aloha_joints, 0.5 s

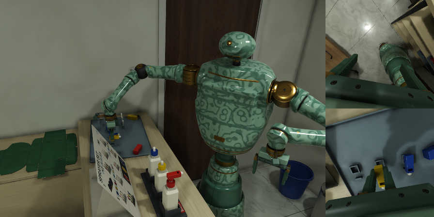R joints 91 82 -118 81 114 -70 58, 364 -582 918, 0 0 -100, -65 -76 0, 19. L joints 46 74 -61 144 103 -108 101, 269 282 991, 0 0 -100, 0 -100 0, 110. Torso joints 408. Base. Camera 1215 376 1694, -74 -52 -42, -58 82 1
[0.797, 1.294, -1.066, 2.505, 1.795, -1.885, 1.761, 1.00, 1.582, 1.423, -2.052, 1.416, 1.990, -1.221, 1.014, 0.17, 0.408, 0.000, 0.000, 0.000]

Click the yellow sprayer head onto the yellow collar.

[0.796, 1.296, -1.066, 2.506, 1.794, -1.882, 1.759, 1.00, 1.613, 1.444, -2.034, 1.466, 1.978, -1.276, 1.070, 0.00, 0.408, 0.000, 0.000, 0.000]
